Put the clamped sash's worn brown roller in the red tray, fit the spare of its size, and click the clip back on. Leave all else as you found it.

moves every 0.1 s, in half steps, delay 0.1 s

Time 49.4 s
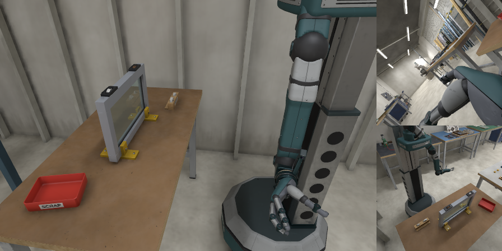C532 R567629345534500406406501466096t515488623i521606624m504606625e582545423

hold
R500496500
R500500500
hold
hold
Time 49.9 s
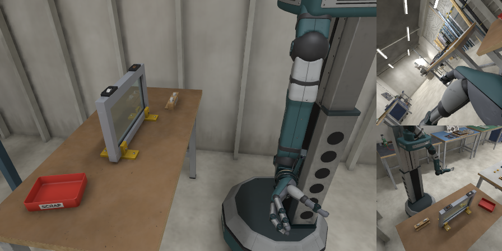C532 R567628345534500406406500466096t515488623i521606624m504606625e582545422

hold
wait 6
R500498500
R500488500e500488500
R500472500e501472502
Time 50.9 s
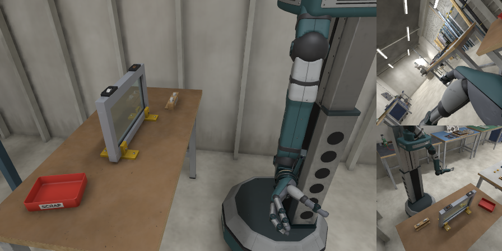C532 R567629345534500406406500466096t515488623i521606624m504606625e582545423

R500458500e499458498
R501452502e497452492
R501456502e499456496
R500500500e503502508
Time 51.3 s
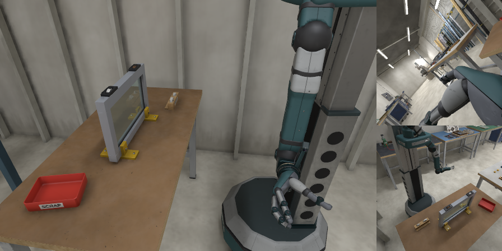C532 R567622345534500406406500466096t515488623i521606624m504606625e582537421

Re501520502
hold
hold
hold
